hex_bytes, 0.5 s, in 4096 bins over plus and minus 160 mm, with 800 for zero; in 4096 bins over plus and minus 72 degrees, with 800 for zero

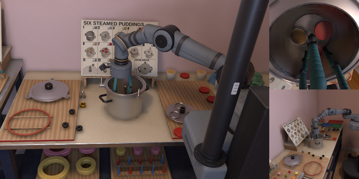R -23 794 1160, 0 100 0, 53 0 -85, 70. Base. Camera 864, 4 54 84, 100 -7 0

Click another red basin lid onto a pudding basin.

8018007E6800800800791800800800
